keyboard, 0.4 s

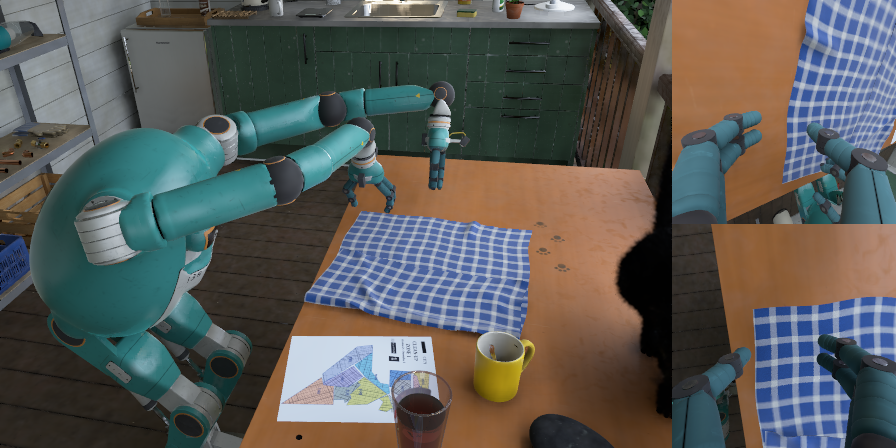R 62 719 1338, 12 95 29, 95 -3 -31, 73, tips 0 -46 146, 12 45 146, -12 45 147. L 237 703 1406, -9 90 -42, -22 -43 -88, 49, tips 0 34 145, 12 -32 146, -12 -32 147. Camera 783, -2 50 86, 100 4 0

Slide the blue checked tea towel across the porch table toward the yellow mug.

R> a3 f2 w16
